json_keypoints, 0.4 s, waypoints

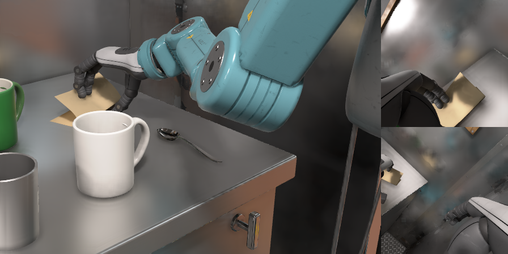R 398 -97 216, 0 0 -100, 100 0 0, 96, tips 15 -12 123, 21 106 124, 4 106 125. L 576 171 30, 43 15 -89, -84 -30 -45, 49, tips 15 -15 125, 21 -79 126, 4 -78 126. Camera -209 740 400, 65 -65 -40, -70 -71 2
{"right": {"points": [398.1, -96.7, 335.9, 340.2, -96.7, 215.9, 456.2, -96.7, 215.9], "thumb": [15.0, -12.0, 123.1], "index": [21.2, 105.6, 124.3], "middle": [4.0, 106.3, 125.3]}, "left": {"points": [524.3, 153.2, 136.8, 546.6, 160.9, 14.2, 604.5, 181.5, 45.4], "thumb": [15.1, -14.5, 124.7], "index": [21.0, -78.5, 125.7], "middle": [4.2, -78.4, 125.7]}}

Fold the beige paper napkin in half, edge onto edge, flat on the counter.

{"right": {"points": [398.2, -96.6, 335.8, 340.2, -96.6, 215.8, 456.2, -96.6, 215.9]}, "left": {"points": [538.4, 158.8, 141.0, 516.8, 151.6, 15.7, 596.3, 179.7, 29.5], "thumb": [15.1, -4.9, 124.4], "index": [21.3, -85.8, 125.7], "middle": [4.1, -85.4, 125.2]}}
